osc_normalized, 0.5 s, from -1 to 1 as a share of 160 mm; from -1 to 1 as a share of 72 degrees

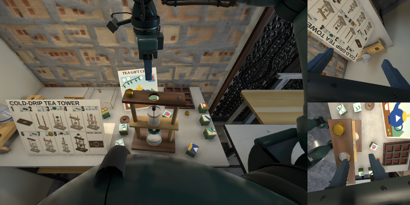R 438 -89 428, 0 0 -100, 99 -15 0, 44. L 385 398 415, 43 19 -88, -42 91 -1, 107. Base. Head -15 48. Camera 105 -21 653, 65 -17 -74, -26 -97 0

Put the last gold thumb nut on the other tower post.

[0.168, -0.563, -0.034, 0.001, 0.002, 0.187, 0.20, 0.000, 0.000, 0.000, 0.000, 0.000, 0.000, -0.95, 0.000, 0.000, 0.000, 0.000, 0.000]
